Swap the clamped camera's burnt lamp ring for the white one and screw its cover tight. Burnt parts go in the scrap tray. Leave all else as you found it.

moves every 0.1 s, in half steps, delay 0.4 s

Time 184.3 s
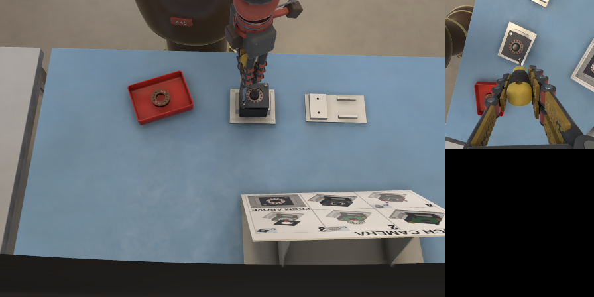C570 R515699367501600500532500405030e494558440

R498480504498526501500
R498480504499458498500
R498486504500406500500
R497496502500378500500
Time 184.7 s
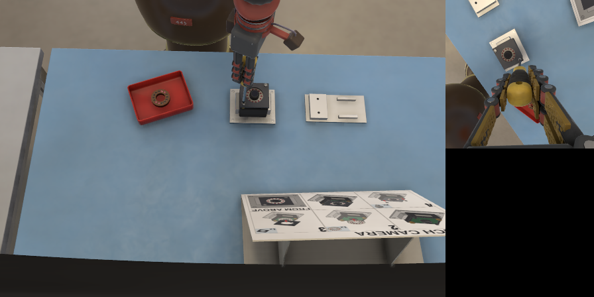C570 R516699369500600500449500414030e494559440

R497496499500372500500
R496498500500372500500
R496496500500372500500
R497496502500372500500
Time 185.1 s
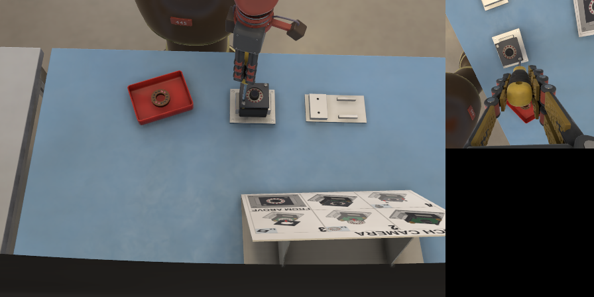C570 R516697368501600499483499401030e493557442

R498496501500372500500
R500496500500370500500
R500496500500370500500
R500496500500372500500
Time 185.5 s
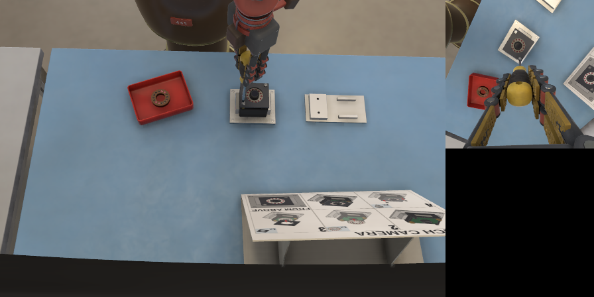C570 R515697367501600500566499425030e493558441

R499498503500372500500
R499496503500372500500
R499496503500372500500
R499496503500372500500
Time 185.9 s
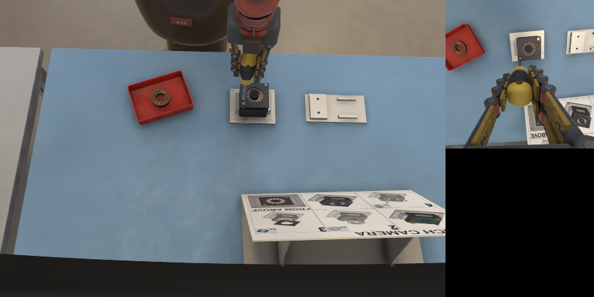C570 R516697365500600501600500505030e493558441

R499496503500370500500
R499496503500370500500
R500496504500372500500
R500498504500372500500
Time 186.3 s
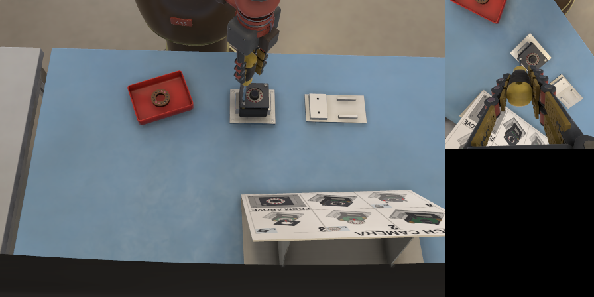C570 R518697365500600501559499581030e493558441

R499496505499372498500
R498496504499372498500
R498496504500380500500
R498496504500420500500
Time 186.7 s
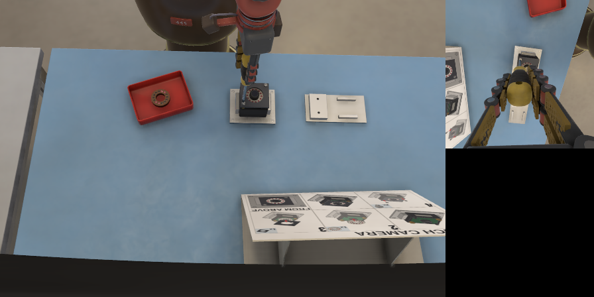C570 R519697366499600501474499597030e494558441

R499496503500466500500
hold
hold
R498498504
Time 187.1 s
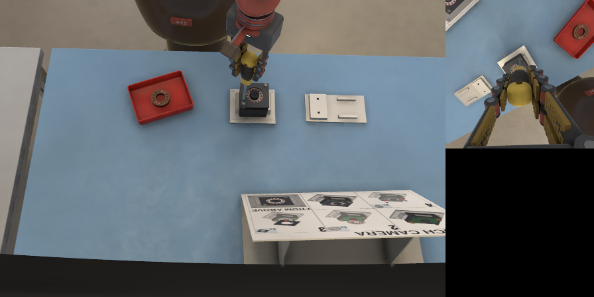C570 R519697368499600500410499544030e493558441

R499502505
R499510505
R498514504500508500500
R497510502500548500500
R498502501500594500500
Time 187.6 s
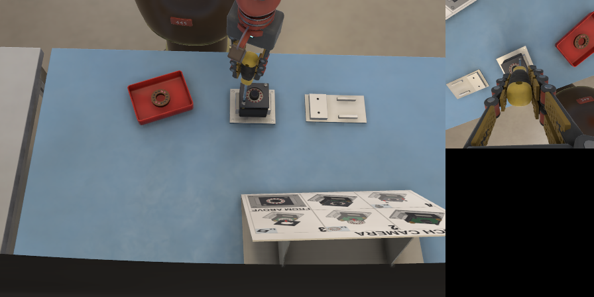C570 R519697368499600500408499538030e493558441

R497500502500622500500
R496500500500630500500
R496500500500630500500
R497500502500630500500
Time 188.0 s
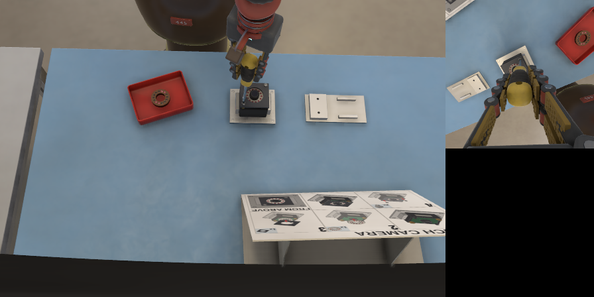C570 R519699368499600500413499549030e494558440

R497500502498630501500
R495500503498630501500
R495500503500630500500
R495500503500630500500
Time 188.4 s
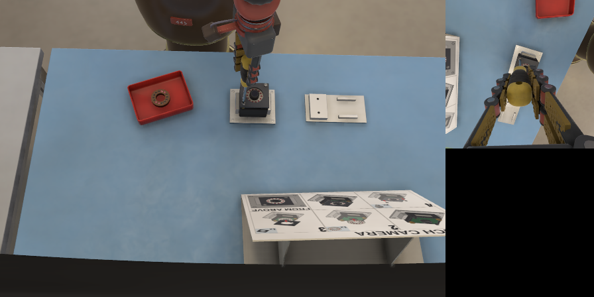C570 R519699366499600501480499598030e494559440

R495500503500630500500
R496500505500630500500
R496500505500630500500
R499500505501630502500
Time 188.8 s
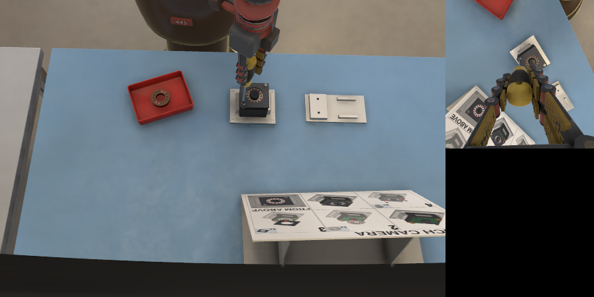C570 R518699365500600501564499577030e494558440

R499500505501630502500
R499500505500630500500
R497500506500630500500
R499500505500630500500
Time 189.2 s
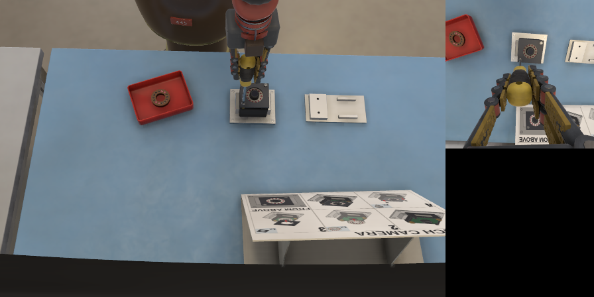C570 R516699365501600501600499498030e493558440

R499500505500630500500
R499500505500630500500
R499500505500630500500
R499498503500622500500
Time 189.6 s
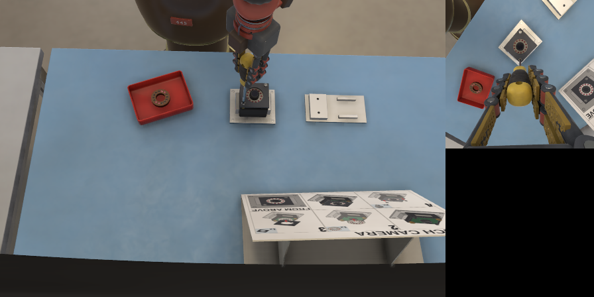C570 R515699367501600500561499421030e494558440

R499490503500580500500
R499480503500526500500
R498480504500458500500
R498488504500406500500
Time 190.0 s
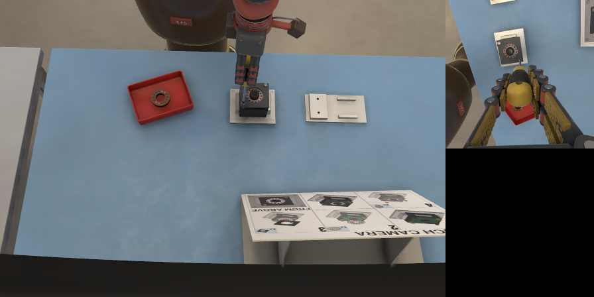C570 R516699369501600499476499403030e494558440

R497496502500378500500
R497496499500372500500
R496496500500372500500
R497496502500372500500
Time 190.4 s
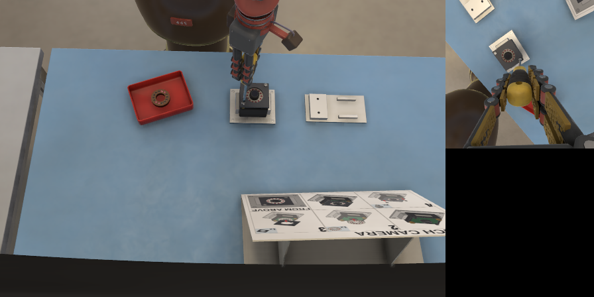C570 R516697369501600499454499411030e493557442

R497496502500372500500
R498496501500370500500
R500498500500370500500
R500498500500372500500
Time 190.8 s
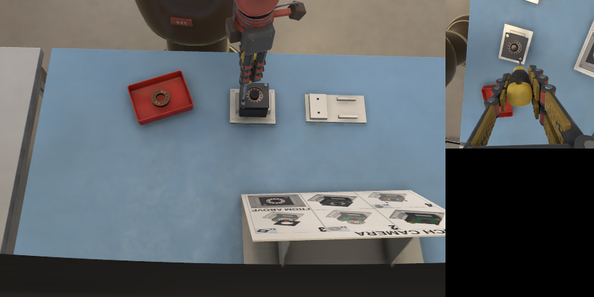C570 R515697368501600500538500407030e493558441

R498496501500372500500
R498496501500372500500
R498496501500372500500
R499496503500372500500
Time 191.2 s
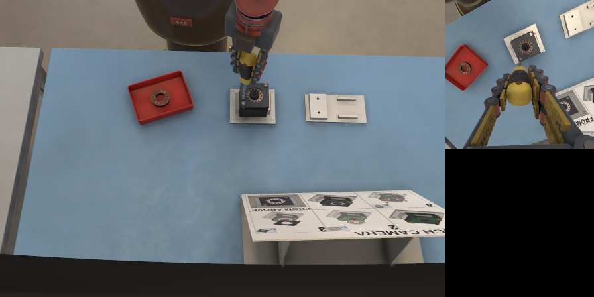C570 R516697366501600501596500472030e493558441

R499496503500370500500
R500496504500370500500
R500496504500370500500
R499496503500372500500
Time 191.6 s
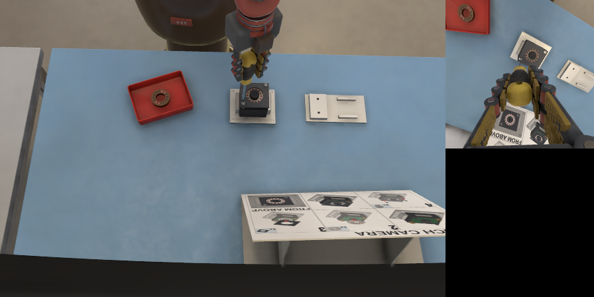C570 R517697365500600501583500556030e493558441

R499496503500372500500
R499496503500372500500
R499496505500372500500
R498496504499380498500
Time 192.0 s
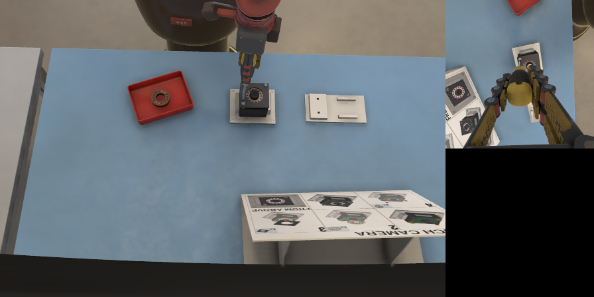C570 R519697366499600501507499600030e493558441

R498496504499420498500
R498496504500466500500
hold
hold
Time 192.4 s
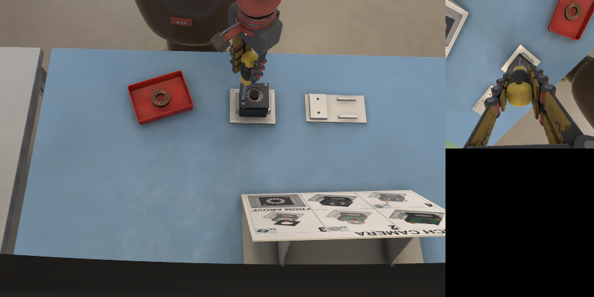C570 R519697367498600500427499568030e494558441

hold
R499498503
R499502503
R499510503
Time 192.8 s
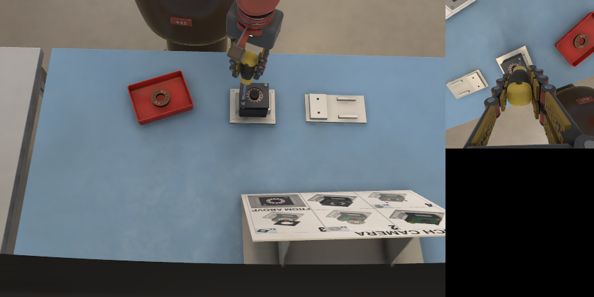C570 R519697368499600499408499538030e493558442

R498514501500508500500
R498510501500548500500
R498502501499594498500
R498500501499622498500
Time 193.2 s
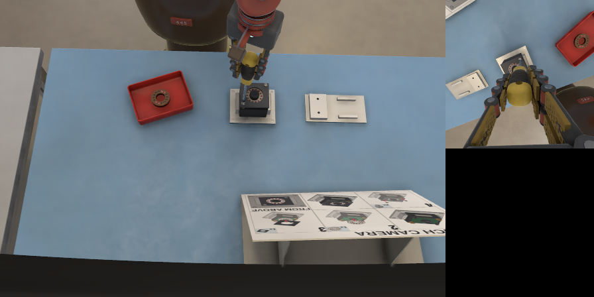C570 R519698368499600499408499539030e494558441

R498500501499630498500
R497500499500630500500
R497502499500630500500
R496500500499630498500
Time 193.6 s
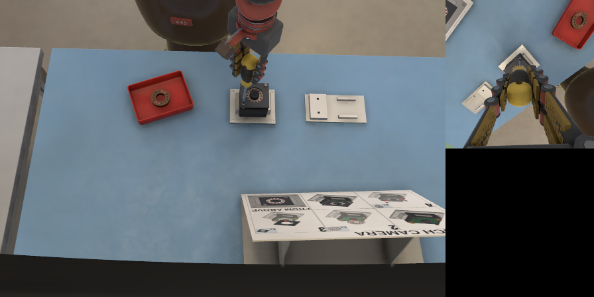C570 R519699367499600500431499573030e494559440

R495500503497630499500
R495500503497630499500
R495500503498630501500
R495500503498632501500
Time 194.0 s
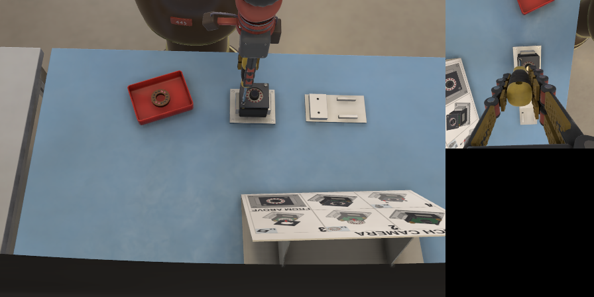C570 R519699365499600502514498599030e494559439

R495500503498626501500
R496500505498598501500
R499496503500468500500
R499496503
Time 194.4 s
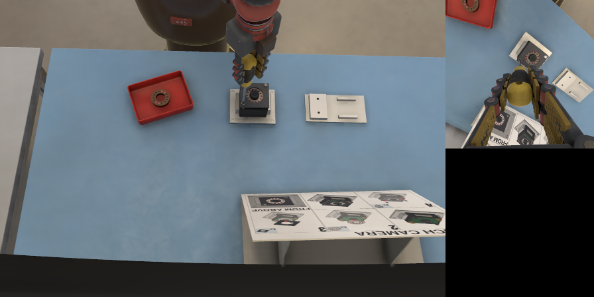C570 R517699365500600502586499552030e494559439

hold
hold
hold
R498500504
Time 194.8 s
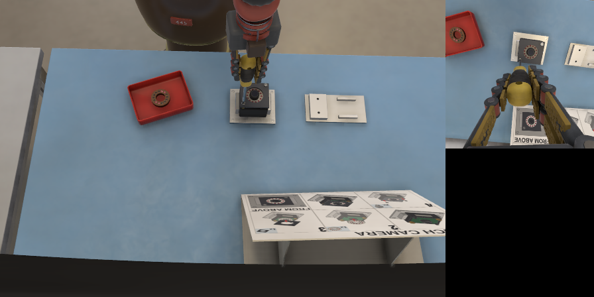C570 R517699365500600502596499526030e494559439

R498502504500500500500
R498502504500518500500
R498502504500538500500
R498502504500550500500
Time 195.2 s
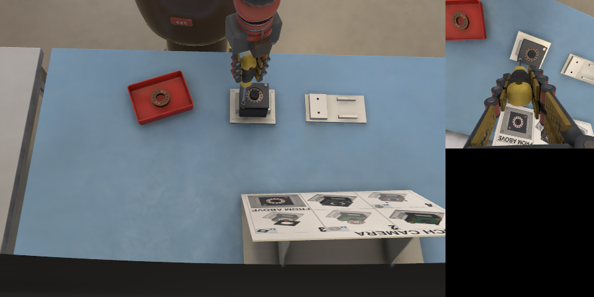C570 R517699365500600502594499535030e494559439

R498502504500552500500
R496502505500554500500
R496502505500554500500
R496502505500544500500
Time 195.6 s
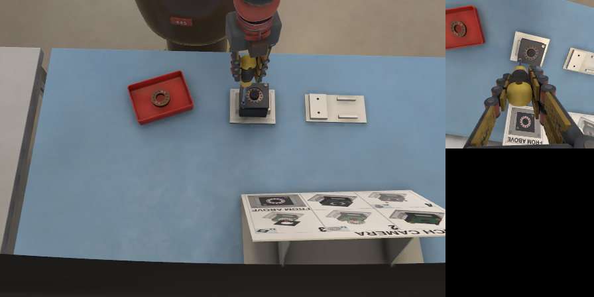C570 R516699365500600501598499519030e494559439

R498502504500532500500
R498502504500526500500
R498502504500524500500
R498502504500524500500
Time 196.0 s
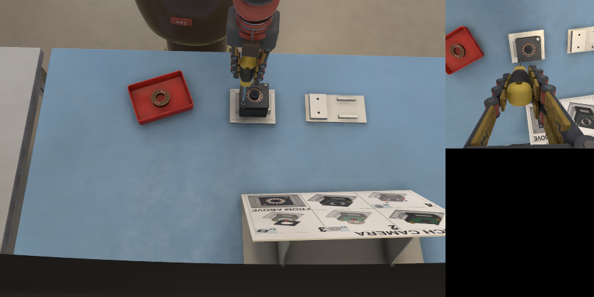C570 R516699365501600501599499487030e494559439

R498502504500522500500
hold
R498502504500506500500
R498502504500500500500
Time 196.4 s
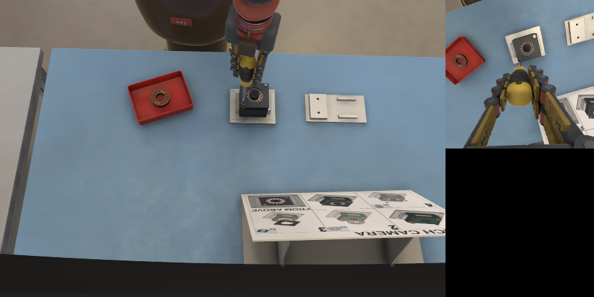C570 R516699366501600501596499473030e494559439

R498500504500498500500
R498500504500496500500
R497500502500494500500
hold
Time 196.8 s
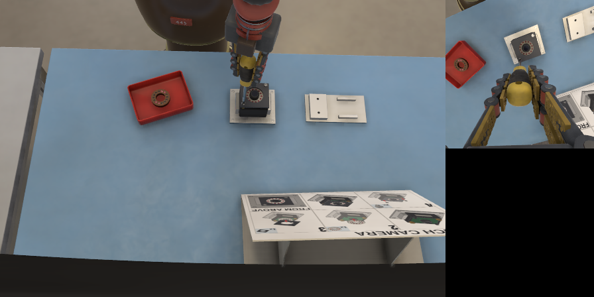C570 R516699366501600501595499468030e494559439

hold
R498500504500500500500
hold
hold
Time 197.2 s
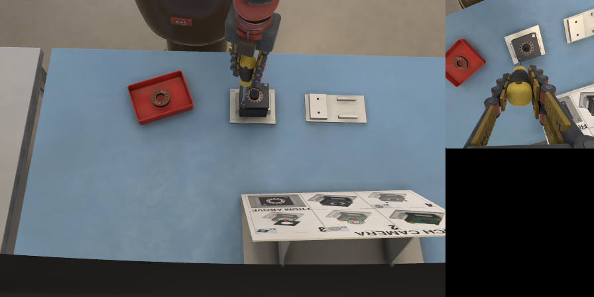C570 R515699366501600501596499471030e494558440

R499484503500494500500
R500472504500484500500
R507470508500458500500
R510482513500430500500
R514490515500406500500
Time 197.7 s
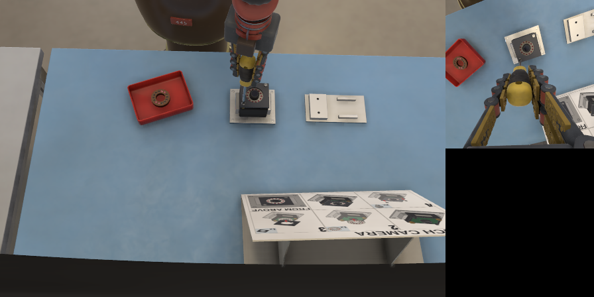C570 R515699366501600501596499471030e494558440

R516490516500394500500
R517490518500388500500
R517490518500388500500
R516492519500388500500
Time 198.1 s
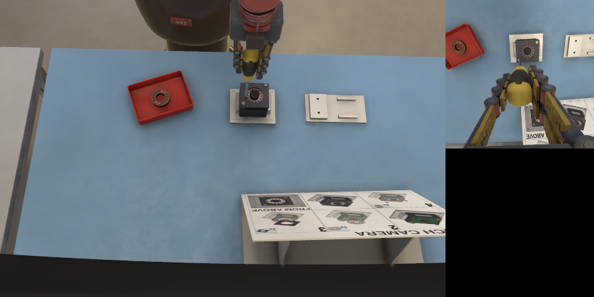C570 R518695367501600501600499506030e493557443

R516492519501388497500
R516496519501388497500
R517500518500388500500
R517504518500386500500
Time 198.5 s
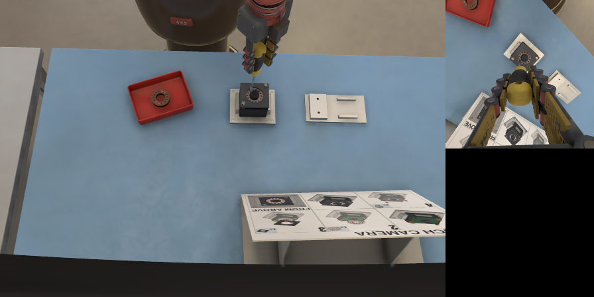C570 R523694369499600501567500574030e494556445

R518504519500386500500
R516504519499388498500
R514504520499388498500
R514504520500394500500
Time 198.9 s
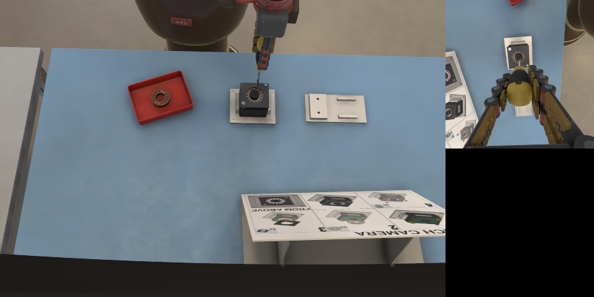C570 R527694373499600501496499600030e495556446

R513504518500404500500
R511502515500426500500
R506500510502448499500
R501498506501472497500
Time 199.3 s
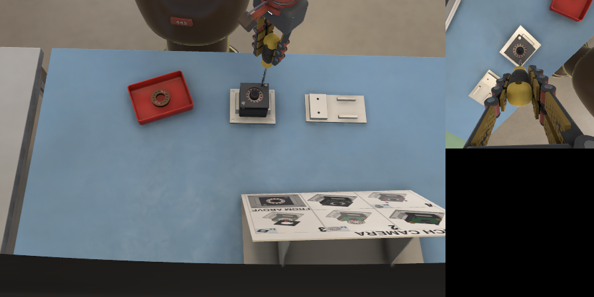C570 R531696378499600500426499568030e496556447

hold
hold
R498494501498500501500
hold
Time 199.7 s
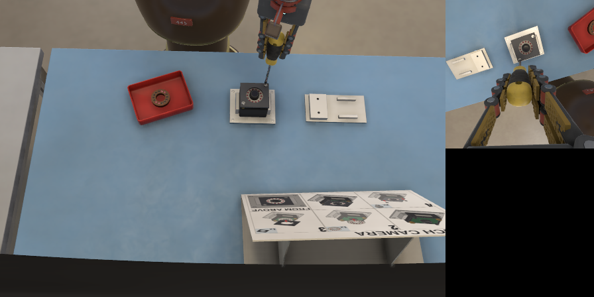C570 R533697381499600500404499526030e497556448

hold
hold
R498498504
R497500506
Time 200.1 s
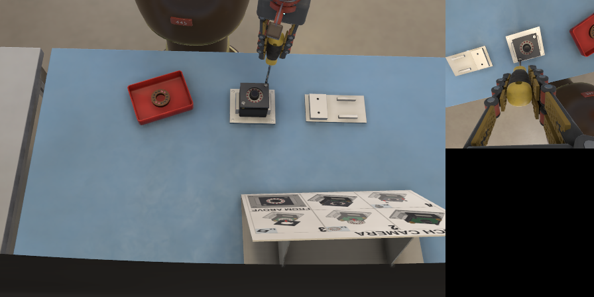C570 R533697381499600499403499524030e497556448

R497508506
R498512504500508500500
R498510501500550500500
R500502500500596500500
R498500501500622500500
